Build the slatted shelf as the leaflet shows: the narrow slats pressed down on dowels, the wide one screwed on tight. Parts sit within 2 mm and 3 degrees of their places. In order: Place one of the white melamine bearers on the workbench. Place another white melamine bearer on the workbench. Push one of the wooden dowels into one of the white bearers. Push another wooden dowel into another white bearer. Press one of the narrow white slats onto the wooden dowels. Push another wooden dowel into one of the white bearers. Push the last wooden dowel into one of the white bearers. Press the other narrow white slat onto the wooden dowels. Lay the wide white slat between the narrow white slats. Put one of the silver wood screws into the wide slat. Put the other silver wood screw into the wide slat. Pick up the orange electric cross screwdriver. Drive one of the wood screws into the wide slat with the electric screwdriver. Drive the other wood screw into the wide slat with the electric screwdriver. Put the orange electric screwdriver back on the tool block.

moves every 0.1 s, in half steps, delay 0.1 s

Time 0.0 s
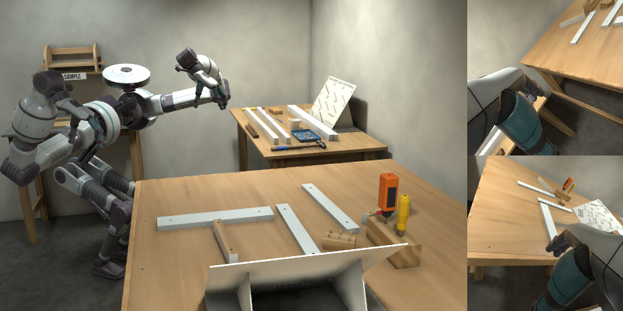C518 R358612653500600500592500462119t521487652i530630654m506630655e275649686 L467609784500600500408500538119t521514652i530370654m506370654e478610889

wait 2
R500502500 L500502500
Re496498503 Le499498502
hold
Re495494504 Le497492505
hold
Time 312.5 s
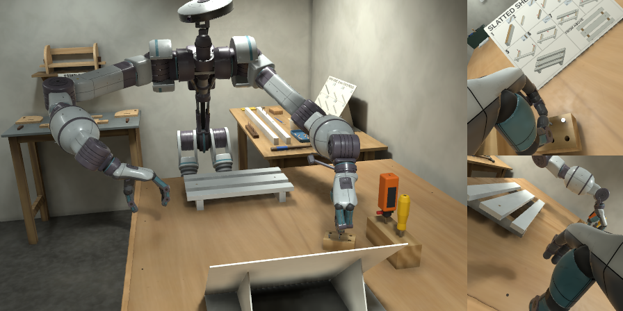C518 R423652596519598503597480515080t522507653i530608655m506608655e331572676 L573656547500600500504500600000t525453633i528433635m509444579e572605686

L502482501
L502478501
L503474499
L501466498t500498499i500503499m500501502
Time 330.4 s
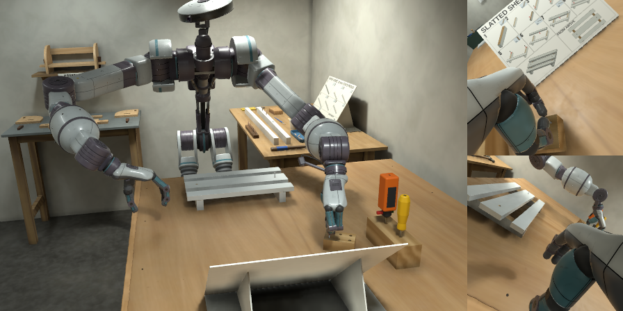C518 R423652596519598503597480515080t522507653i530608655m506608655e331571676 L567658549500600500504500600000t524455633i527432635m509445584e573609688

hold
L500498500
hold
hold
L500494500
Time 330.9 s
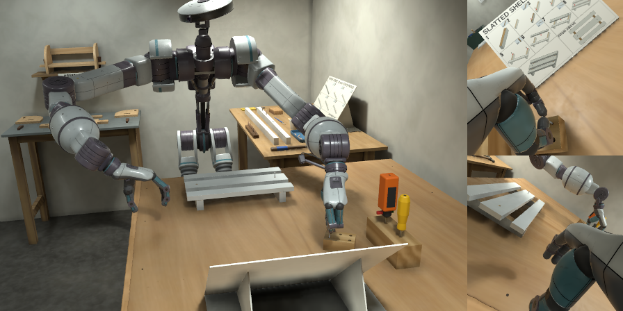C518 R423652596519598503597480515080t522507653i530608655m506608655e331571676 L567657549500600500504500600000t524455633i527432635m509445585e573608688

L500488500
L500482500
L500482500i500502499
L500478500t500499500
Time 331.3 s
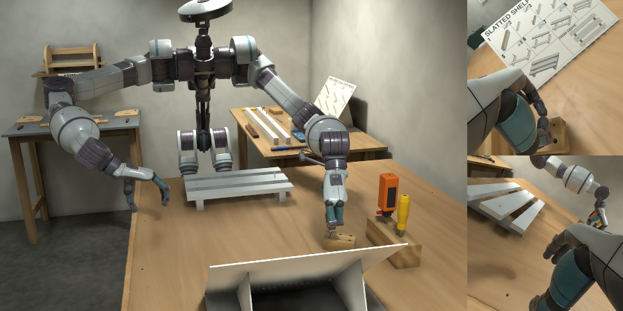C518 R423652596519598503597480515080t522507653i530608655m506608655e331571676 L567654549500600500504500600000t524455633i528432635m509445585e573608688

L501472498i500500501m500500508
L501464498t500496500i500502501
L497456501t500496501
L490452510500504500500t500501500i500501500e519484503
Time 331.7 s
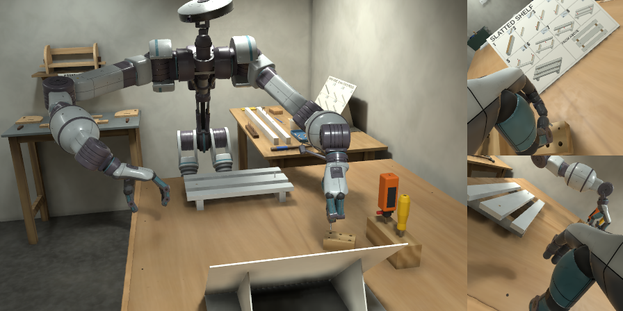C518 R423652596519598503597480515080t522507653i530608655m506608655e331571676 L567648549500600500504500600000t524453633i527433636m509446592e574606688

L481450519500508500500t500499499i500502498m500500499
L466464539500512500500t501497497i501504497m500501496
L447482553502516501500
L437498564502520501500t501496498i501504498m500500496
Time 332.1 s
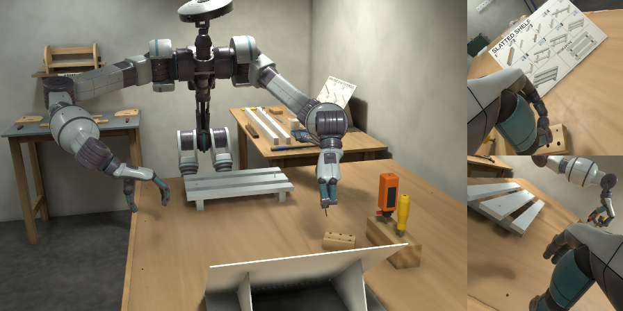C518 R423652596519598503597480515080t522507653i530608655m506608655e331571676 L561639555500600499510501599000t524453633i528434635m509446590e579605690

L431500565502522501500m500500496
L433502566502524501500m500500496
L433500566502524501500m500500496
L431502565502524501500
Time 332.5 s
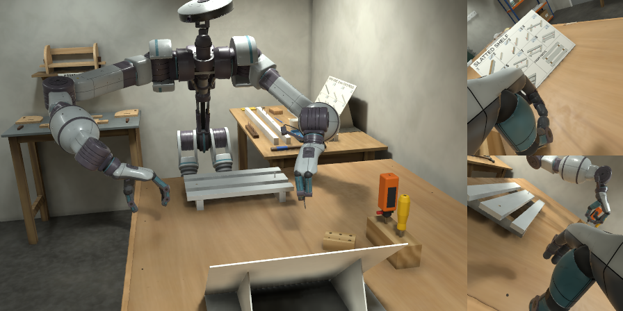C518 R423652596519598503597480515080t522507653i530608655m506608655e331571676 L547639568501600499526501597000t524453633i528434635m509446585e584612698

L428504564504524502500m500500496
L428502564503524504500e513516523
L430500565503524504500
L430498567502524501500m500499498
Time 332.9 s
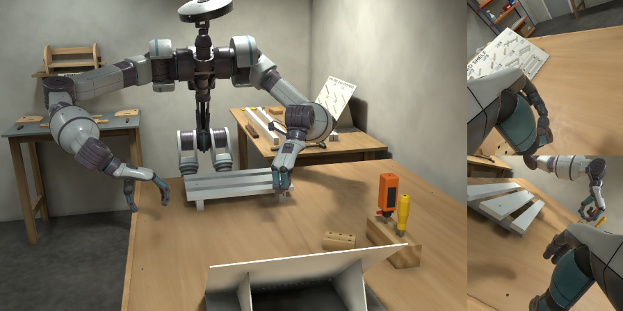C518 R423652596519598503597480515080t522507653i530608655m506608655e331571676 L533639582500600499542501591000t524453633i528434635m509446581e587617704

L428500568502524501500
L427500565502524501500
L429500562504524502500
L431500563504524502500
